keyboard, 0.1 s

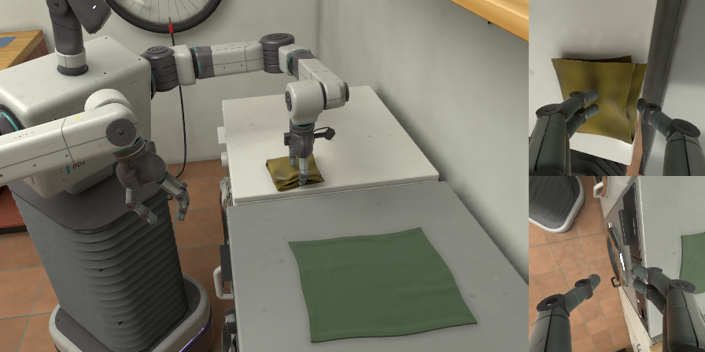R -228 576 720, 24 97 1, 97 -24 -1, 45, tips 0 -32 145, 12 31 147, -12 30 147. L 57 672 997, -3 98 22, 12 22 -97, 51, tips 0 35 145, 12 -33 147, -12 -33 147. Camera 1559, -3 57 82, 100 5 0

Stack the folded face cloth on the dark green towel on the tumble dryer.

R> x1 L> r4 s2 x1
